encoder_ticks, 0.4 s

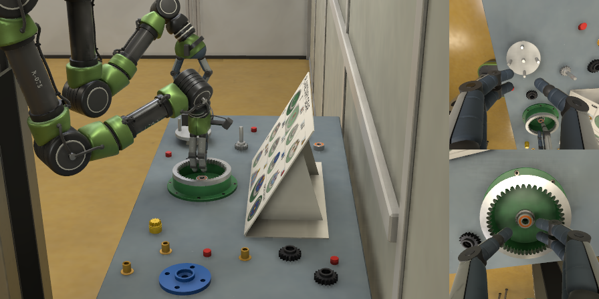R joints -43 7 101 29 -79 135, 388 138 68, 0 0 -100, 0 -100 0, 36, tips 0 -27 146, 12 26 146, -12 26 146. L joints 56 -9 138 35 -103 136, 305 439 174, 0 0 -100, 100 -9 0, 32, tips 0 25 145, 12 -24 146, -12 -24 146. Torso joints 668. Base. Camera 748 -1570 852, -16 91 -39, 99 16 -2
1558,2127,3197,2375,1144,3582,36,0,-27,146,12,26,146,-12,26,146,2679,1947,3613,2447,874,3591,32,0,25,145,12,-24,146,-12,-24,146,668,0,0,2048

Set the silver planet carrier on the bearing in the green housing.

1585,2116,3296,2374,1063,3618,36,0,-27,146,12,26,146,-12,26,146,2679,1946,3613,2447,874,3591,32,0,25,145,12,-24,146,-12,-24,146,668,0,0,2048
